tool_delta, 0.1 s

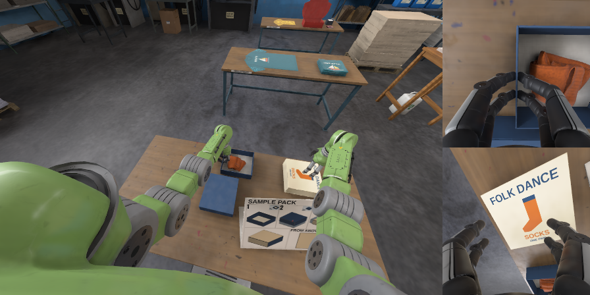R 499 709 426, 2 99 16, -54 14 -83, 105, tips 19 -60 147, 18 60 147, -18 60 147, -18 -60 147. L 11 812 531, 0 100 0, 97 0 -23, 0, tips 18 7 146, 18 -6 147, -18 -6 147, -18 7 146. Base. Camera 857, 0 79 61, 100 0 0

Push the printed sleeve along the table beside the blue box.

R538500500501501488499t500500500i500500500m500500500r500500500 L500500500t500487493i500520489m500519490r500482490 B500500500
